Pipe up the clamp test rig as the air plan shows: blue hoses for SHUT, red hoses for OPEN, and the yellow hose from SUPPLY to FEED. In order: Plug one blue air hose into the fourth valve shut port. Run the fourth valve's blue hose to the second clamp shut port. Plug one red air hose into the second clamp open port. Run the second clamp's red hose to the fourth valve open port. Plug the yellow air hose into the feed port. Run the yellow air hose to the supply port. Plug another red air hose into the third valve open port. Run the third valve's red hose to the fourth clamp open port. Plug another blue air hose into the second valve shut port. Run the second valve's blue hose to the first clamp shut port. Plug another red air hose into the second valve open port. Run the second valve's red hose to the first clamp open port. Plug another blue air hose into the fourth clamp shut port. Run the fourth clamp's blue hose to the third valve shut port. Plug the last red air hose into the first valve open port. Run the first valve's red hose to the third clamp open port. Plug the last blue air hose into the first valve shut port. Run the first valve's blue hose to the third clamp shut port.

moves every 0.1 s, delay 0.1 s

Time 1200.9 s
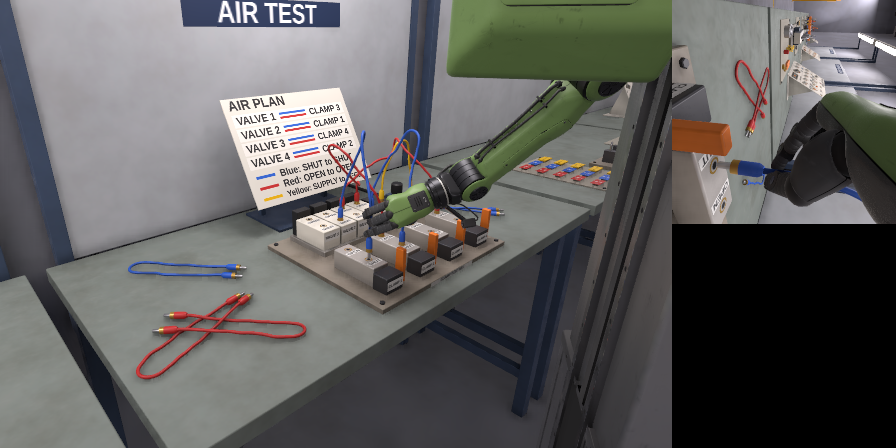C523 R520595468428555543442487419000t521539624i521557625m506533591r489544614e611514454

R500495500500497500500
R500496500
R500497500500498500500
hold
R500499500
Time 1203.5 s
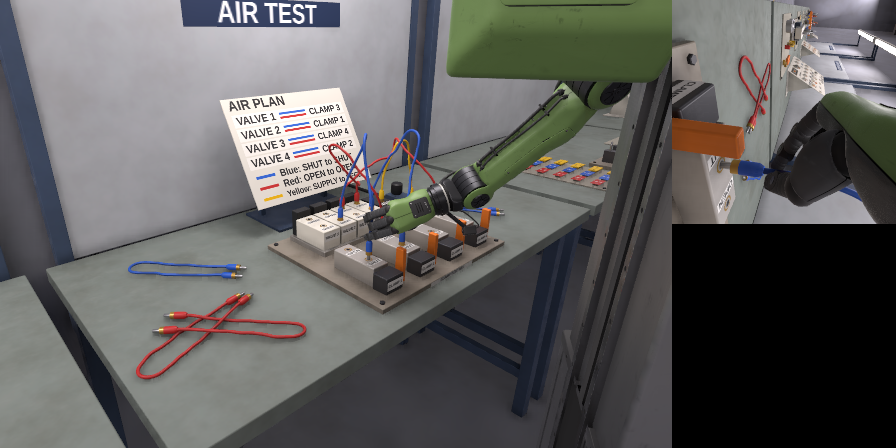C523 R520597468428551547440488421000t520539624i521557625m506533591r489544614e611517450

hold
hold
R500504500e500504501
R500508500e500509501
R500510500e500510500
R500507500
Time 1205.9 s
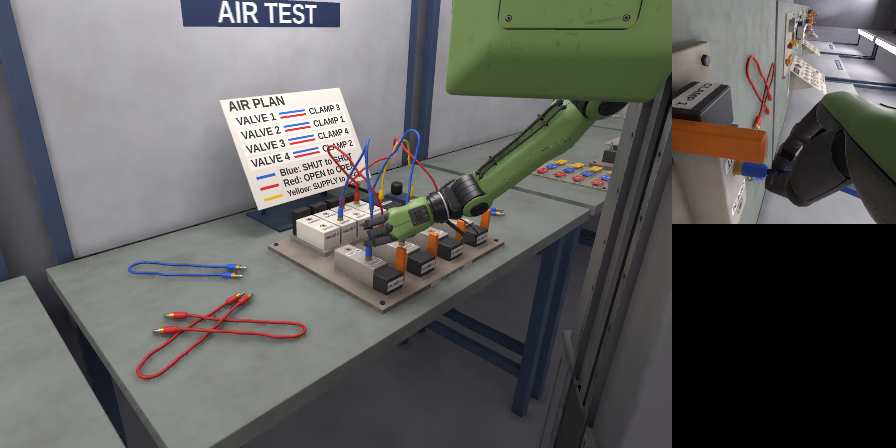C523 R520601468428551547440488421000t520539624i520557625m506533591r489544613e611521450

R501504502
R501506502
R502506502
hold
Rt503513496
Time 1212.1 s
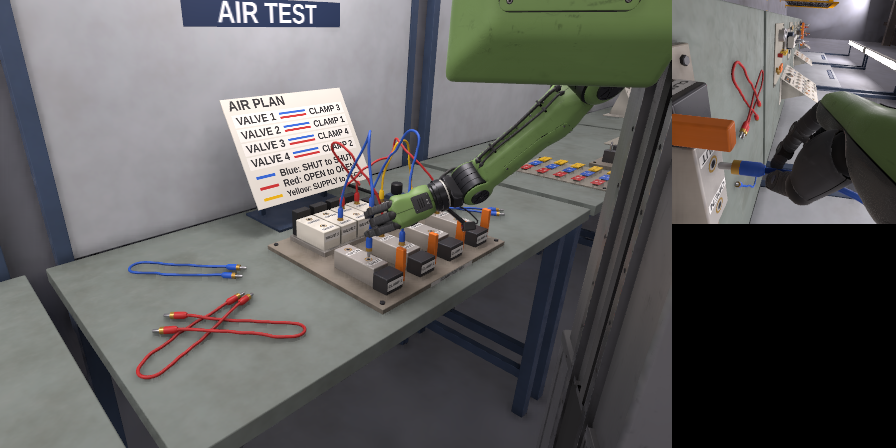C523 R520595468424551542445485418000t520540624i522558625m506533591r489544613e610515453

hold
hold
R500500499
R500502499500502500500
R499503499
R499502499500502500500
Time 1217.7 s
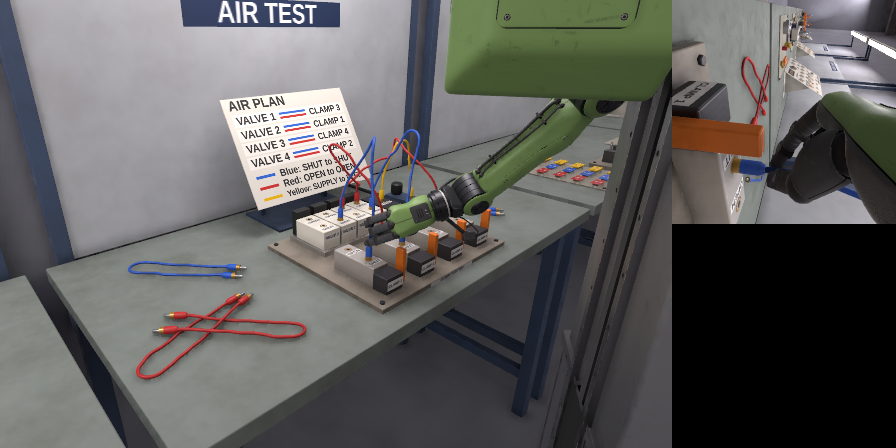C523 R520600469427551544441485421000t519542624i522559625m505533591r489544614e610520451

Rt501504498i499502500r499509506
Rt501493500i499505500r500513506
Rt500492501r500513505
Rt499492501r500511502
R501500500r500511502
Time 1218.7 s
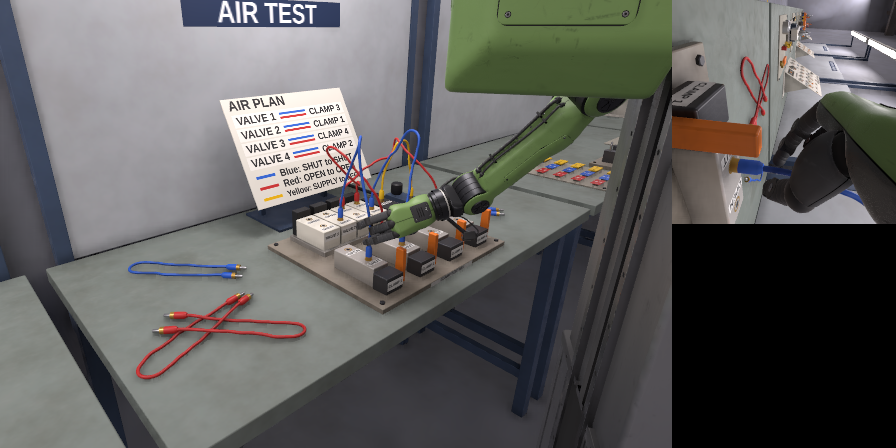C523 R520600468427551545441485421001t519533624i521564625m506533591r487574622e610520451

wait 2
R503498498500498500500
R507496496499496500500
R510494495499495501500
R512492494499494502500
R515490492498492503500
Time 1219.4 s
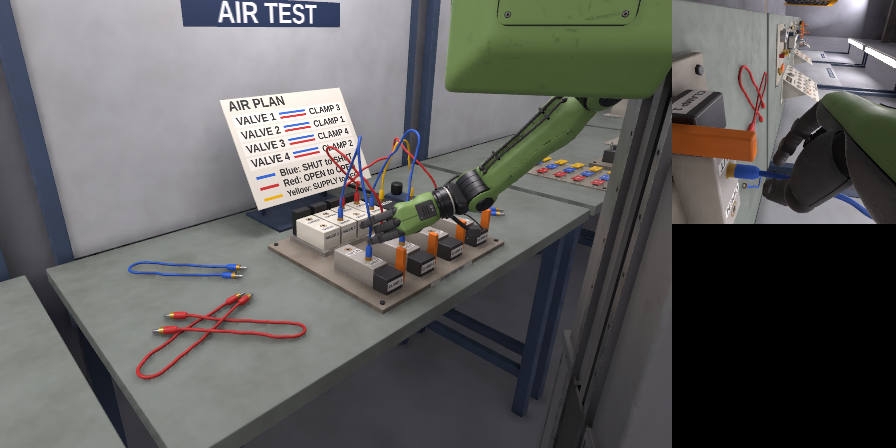C523 R523598467424551541445483418001t519533624i521564625m506533591r488574622e611517452

R515489491498492504500
R512490490500492502500
R506491489503493499500
R496492488506494498500
R488493487507496498500
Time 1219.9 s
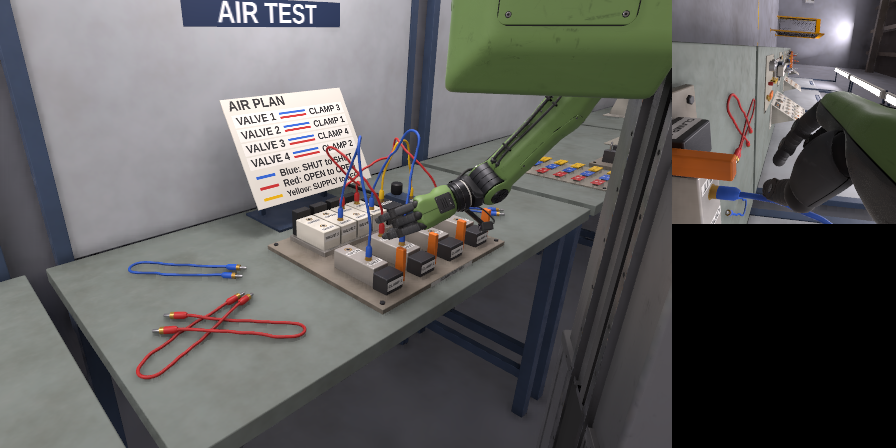C523 R529593462418549529458482411001t519533624i521564625m506533591r488574622e613510456

R487495488506499497500
R490498490505501497500
R494500492504502497500
R496501493503502498500
R497502495502502498500
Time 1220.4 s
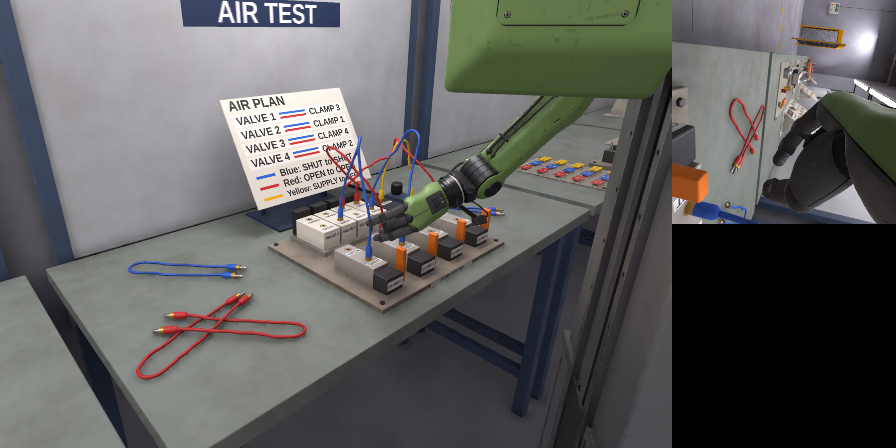C523 R524591456420550533459494409001t519533624i521564625m506533591r488574622e614509456

R498502496501503498500
R499501497
hold
hold
hold
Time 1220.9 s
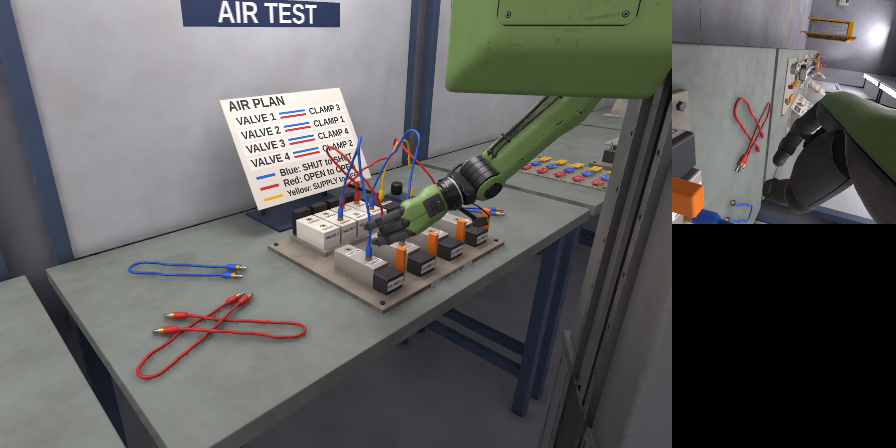C523 R523592454422551537455496411001t519533624i521564625m506533591r488574622e615510454

B500500502
B500500509
B500500519
R499500500 B500500530
B500500540
B500500549
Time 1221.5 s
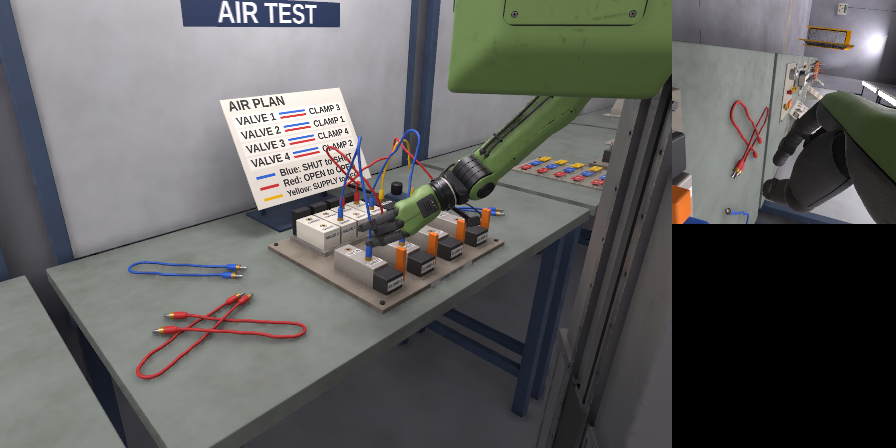C523 R518592452420551533460496408001t519533624i521564625m506533591r488574622e610509457

B500500556
R499499499 B500500563
B500500569
B500500574
B500500576
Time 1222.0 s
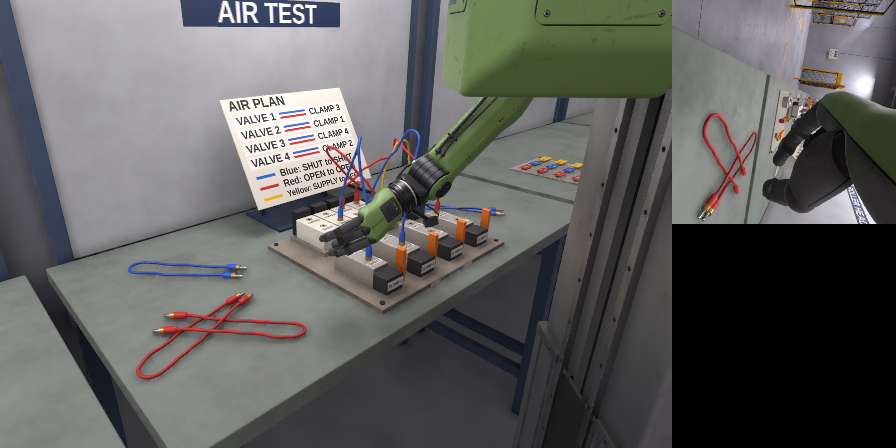C523 R499592440415551514481496402001t519533624i521564625m506533591r488574622e588510466

B500500578
B500500580
B500500579
B500500577
B500500574
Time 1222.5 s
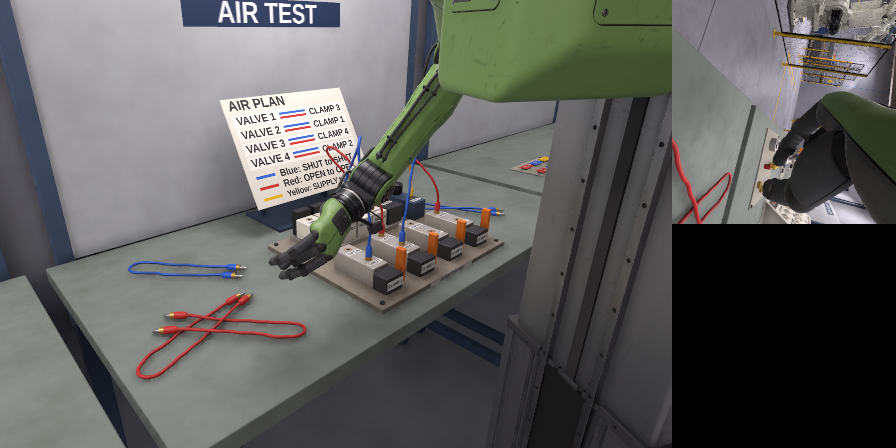C523 R478592419415551489511496401001t519533624i521564625m506533591r488574622e556510469

B500500570
B500500564
B500500556
B500500548
B500500540
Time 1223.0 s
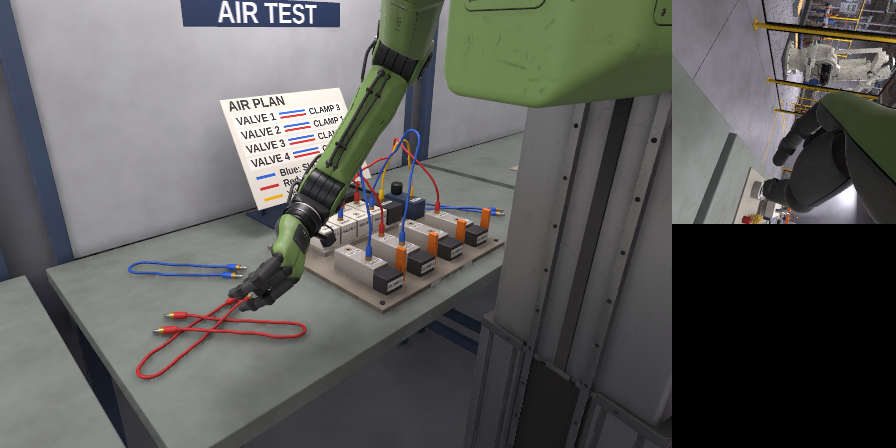C523 R466592396420551468536496407001t519533624i521564625m506533591r488574622e529509464

B500500531
R500500501 B500500520
B500500510
R501500501
hold
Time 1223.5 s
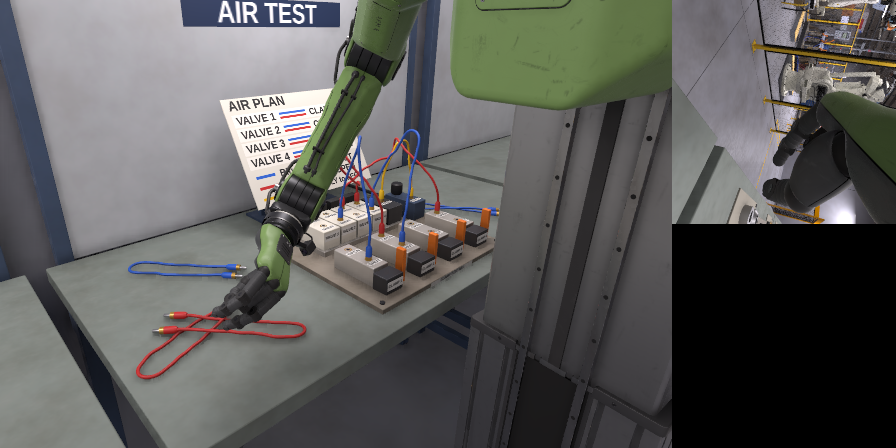C523 R463592386424551459545496411001t519533624i521564625m506533591r488574622e518509460

hold
hold
Rr500503500
Rr500515501
Rr501517501
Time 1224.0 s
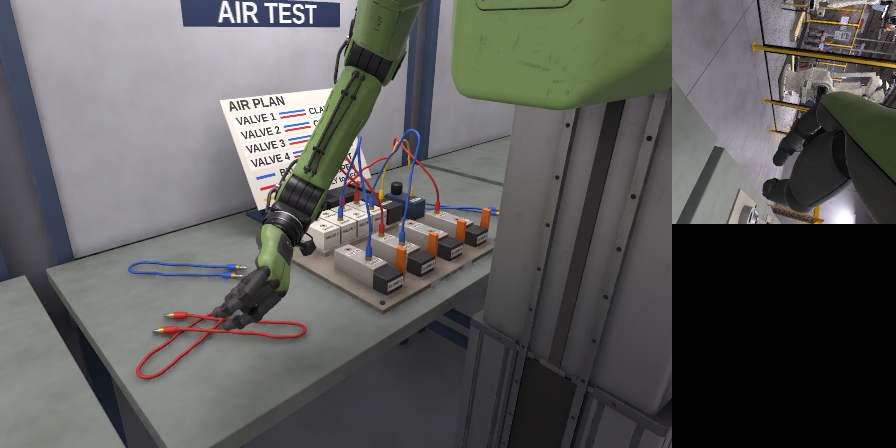C523 R463592386424551459545496411001t519533624i521564625m506533591r488576622e518509460

Rr500517500
Rr498517498
Rr497517497
Rr498517496
Rr499516494
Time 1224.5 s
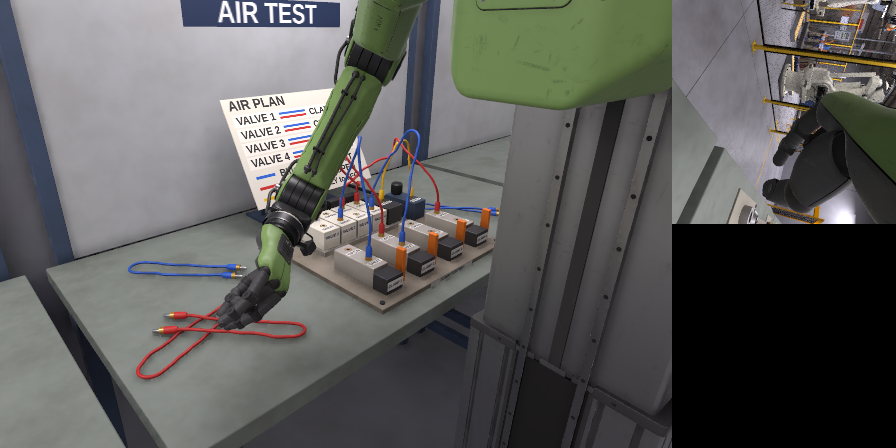C523 R463592386424551459545496411001t519532624i521564625m506533591r486605621e518509460

Rr499516493
Rr499516492
Rr498515491
Rr498514490
Rr499511492
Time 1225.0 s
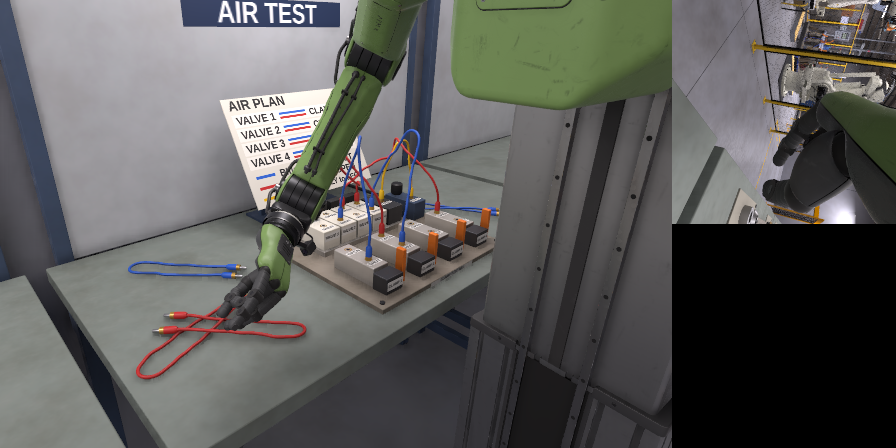C523 R463592386424551459545496411001t519532624i521564625m506533591r484630609e518509460

Rr500508494
Rr500505496
R499500500500500499500r500505496
R499501500501501498500r499504496
R499501500501501498500
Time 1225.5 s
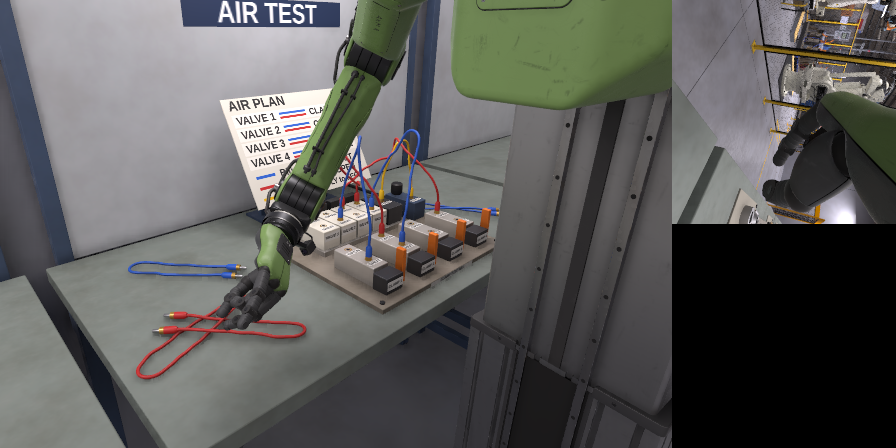C523 R463592386424552460545496411001t519532624i521564625m506533591r483643599e518509461

R499501500500501497500
R498501500500502497500
R498501500501502496500
R498502500501502496500
R498502500501503495500
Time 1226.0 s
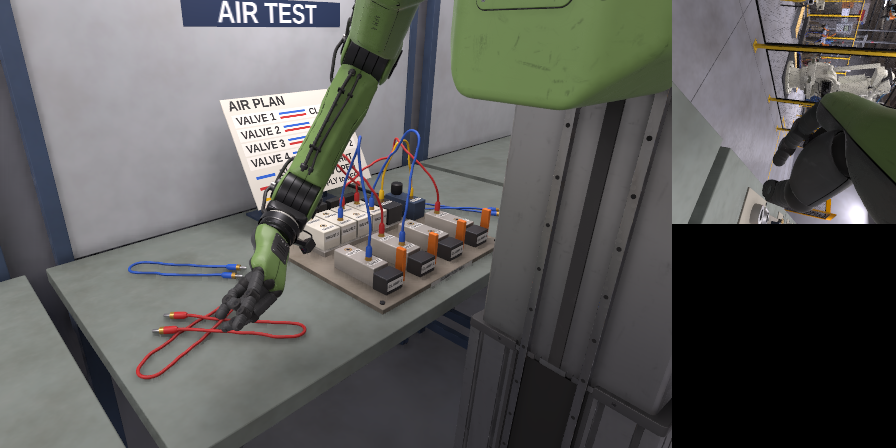C523 R462593387427557463542495409001t519532624i521564625m506533591r482644597e517509461

R497502500501503495500
R497502500501503495500
R496502500502504494500
R496502500502504493500
R496502501501505493500
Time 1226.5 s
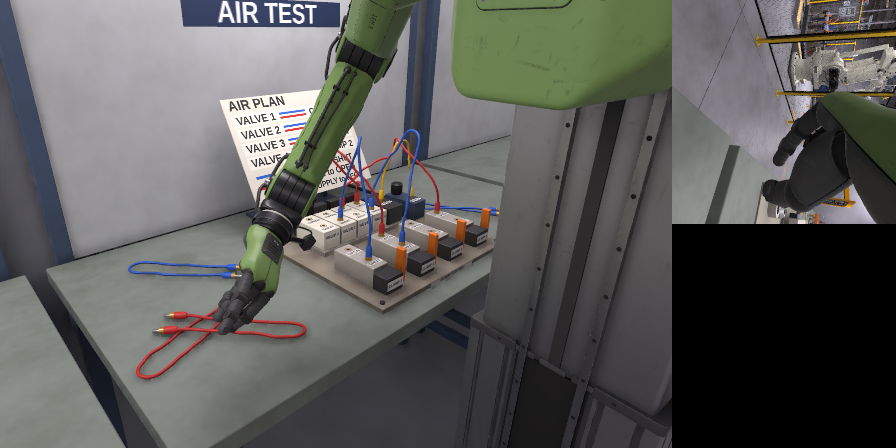C523 R461594387431565469535493407001t519532624i521564625m506533591r482644597e514508461

R496503501501506493500
R496502501502506493500
R495502502502506492500
R495502502502508492500
R495503502502509492500
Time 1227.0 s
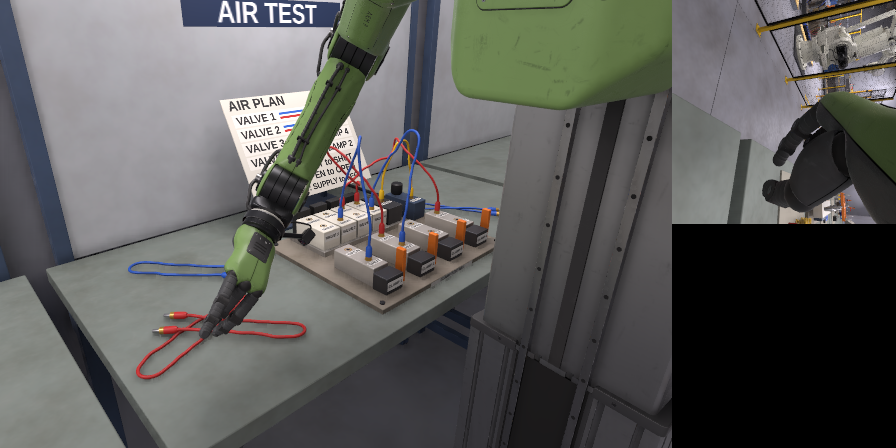C523 R458596389438575479523492403001t519532624i521564625m506533591r482644597e511507461

R495502502501509491500
R494502502501510491500
R493502503502510491500
R494502503502511492500
R494502503501512492500
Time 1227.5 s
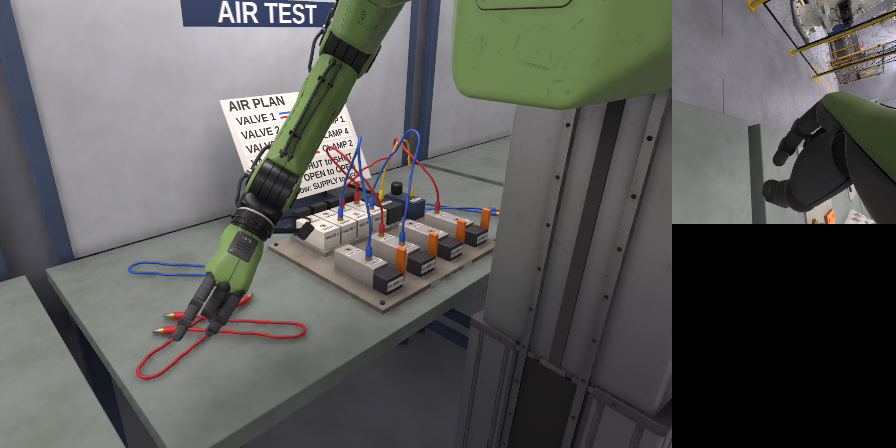C523 R456598391448585492503493400001t519532624i521564625m506533591r482644597e507506461

R495501503501512493500
R495501504501512493500
R495501504500513493500
R494501504500513494500
R494501504500513494500
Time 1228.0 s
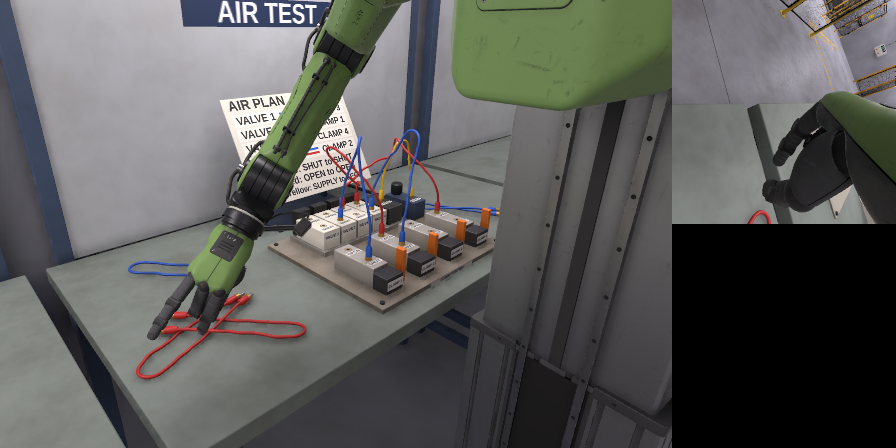C523 R453599393461592504479496402001t519532624i521564625m506533591r482644597e505506460

R495500504500513495500
R495500504500513495500
R495500504500513495500
R495500504500513496500
R495500504500514496500
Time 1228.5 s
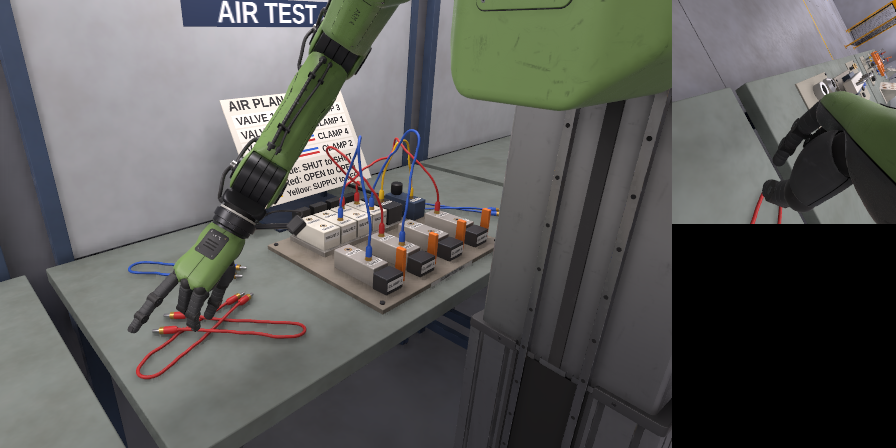C523 R451599396473595513455499411001t519532624i521564625m506533591r482644597e503506460

R496500504499514496500
R496500505499514496500
R496500505499514497500
R496499505499514497500
R496499505499514497500
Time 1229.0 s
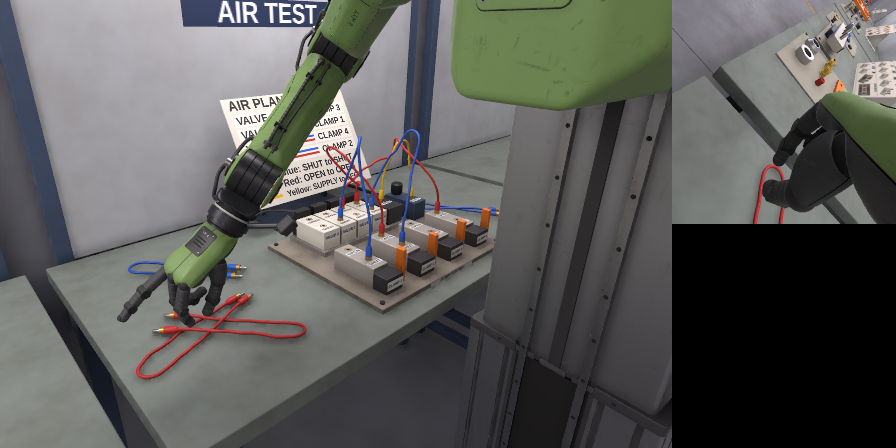C523 R449599399484597517433502426001t519532624i521564625m506533591r482644597e503507459

R496499505499513498500
R496500504499514498500
R496500505499514498500
R497500505498514498500
R496499504498514499500
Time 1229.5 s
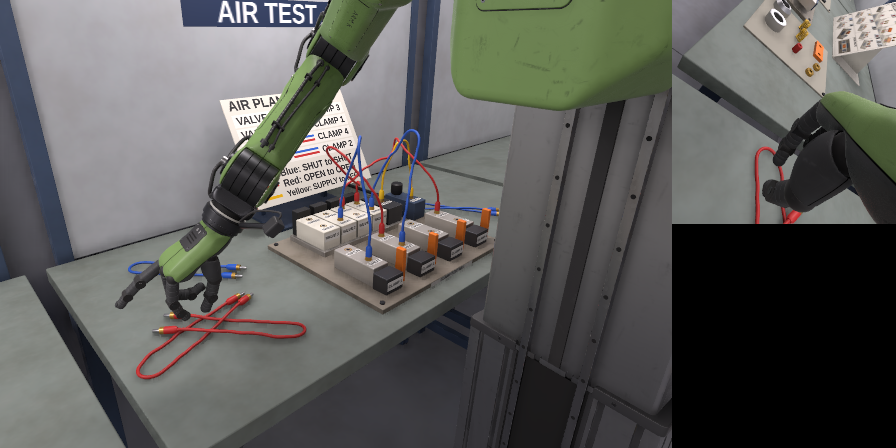C523 R447599401493598518416504446001t519532624i521564625m506533591r482644597e502509459

R496499504499514499500
R496499505498514499500
R497499505498514499500
R497500505498514500500
R497500505498514500500
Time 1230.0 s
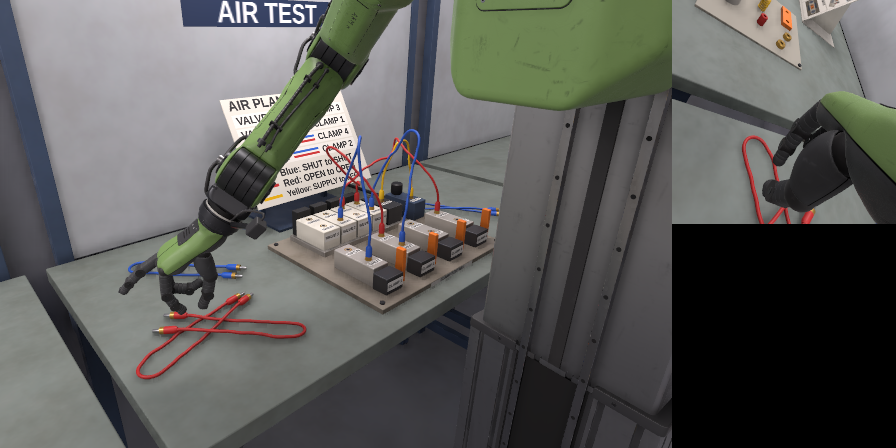C523 R445599404499599515405504470001t519532624i521564625m506533591r482644597e502510458

R497499505498514500500
R497499505498514500500
R497499505498514500500
R497499505498514501500
R497499504498514501500
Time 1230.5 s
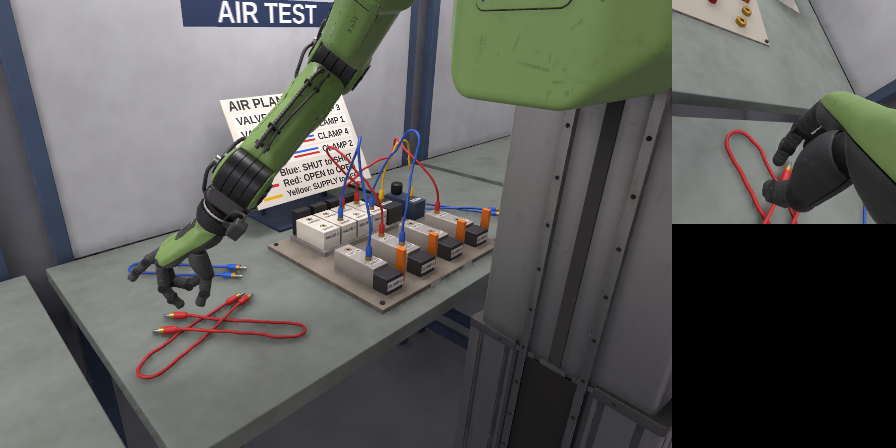C523 R444598407503599510400503497001t519532624i521564625m506533591r482644597e503512457

R497499504498514501500
R498498505498514501500
R498498505498514501500
R497499505497514502500
R497499505497514502500
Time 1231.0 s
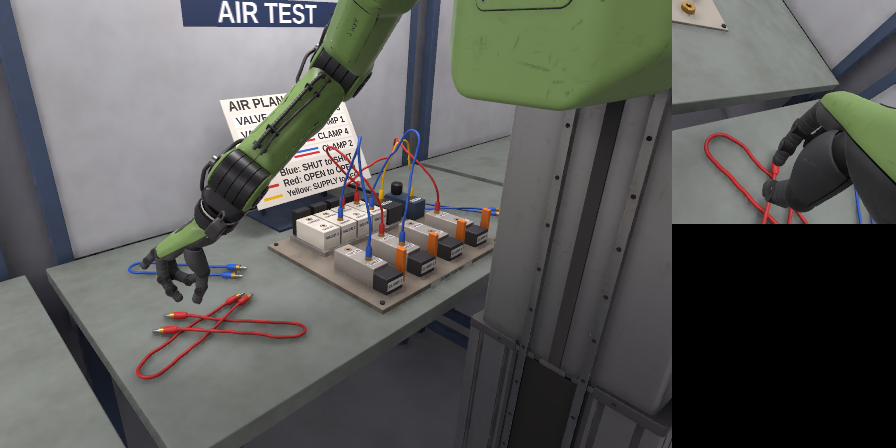C523 R443598409502600505403501524001t519532624i521564625m506533591r482644597e504515456

R498498505498514502500
R499498504498514502500
R499499504498513502500
R498499505498513503500
R498498505497514503500
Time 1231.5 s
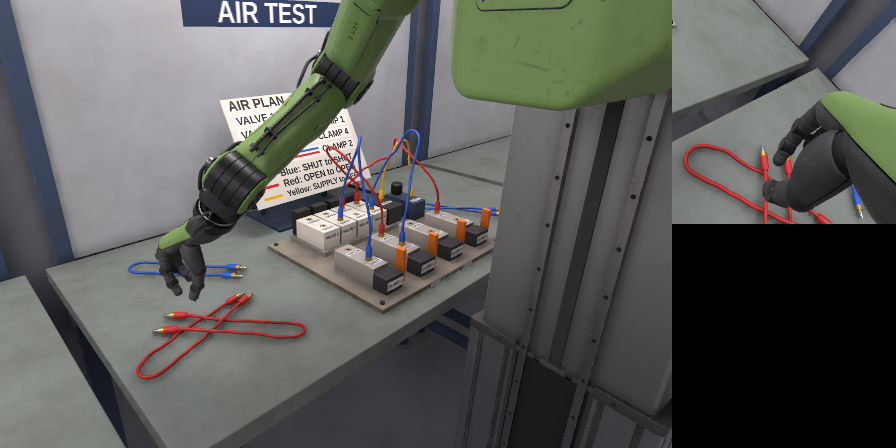C523 R441597411499600500412499548001t519532624i521564625m506533591r482644597e504517454

R498498504497514503500
R498499504498514503500
R498499504498513503500
R499498504498513503500
R499498504498513503500
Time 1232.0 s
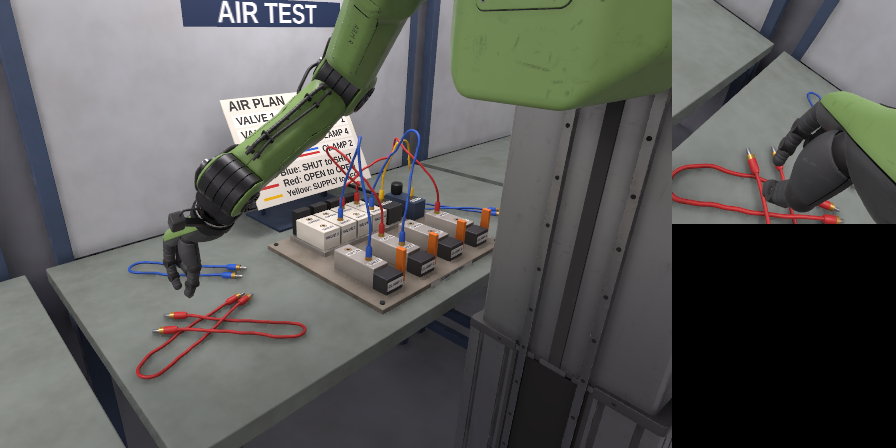C523 R440597414493600496428497569001t519532624i521564625m506533591r482644597e505520452

R499498504498513503500
R499498504498512504500
R499499504498512504500
R499499504498512503500
R499498503499511503500
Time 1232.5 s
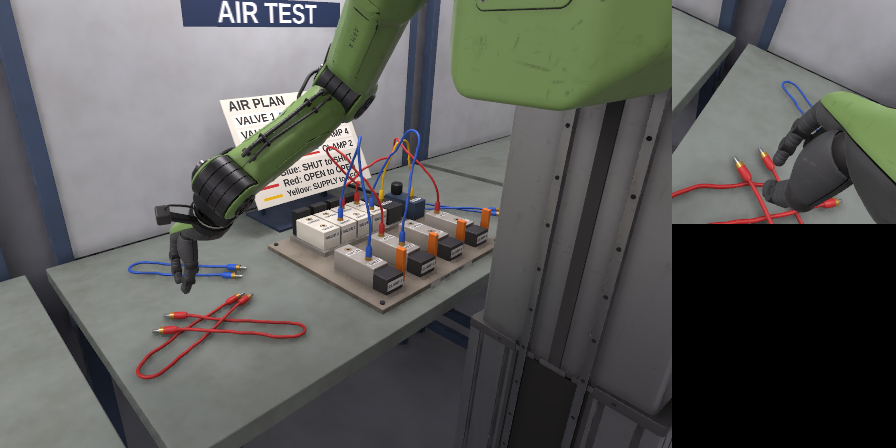C523 R439596416485599495447496585001t519532624i521564625m506533591r482644597e505523450

R499498503499510503500
R499498503498510503500
R499498503498510504500
R499499502498510503500
R500499502499509503500
